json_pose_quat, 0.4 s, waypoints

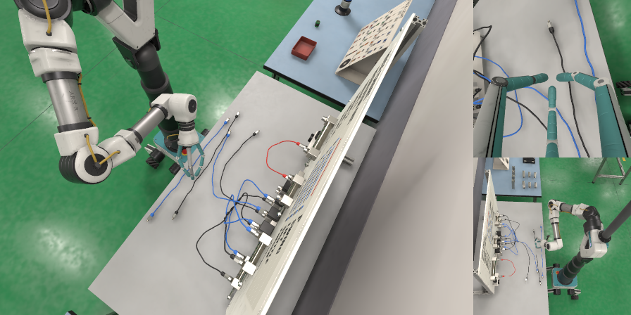R 385 -225 85, 40 -49 -78, -56 54 -62, 18, tips 0 -15 200, 13 8 199, -13 8 200. Base. Camera 709 -396 1038, -22 33 -92, 81 59 2
{"arm": {"position": [0.385, -0.225, 0.085], "rotation": [0.096, -0.357, 0.873, -0.318], "gripper": 0.018, "thumb": [0.000, -0.015, 0.200], "index": [0.013, 0.008, 0.199], "middle": [-0.013, 0.008, 0.200]}, "base": [0.000, 0.000, 0.000]}

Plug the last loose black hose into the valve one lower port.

{"arm": {"position": [0.391, -0.328, 0.054], "rotation": [0.109, -0.245, 0.878, -0.396]}}
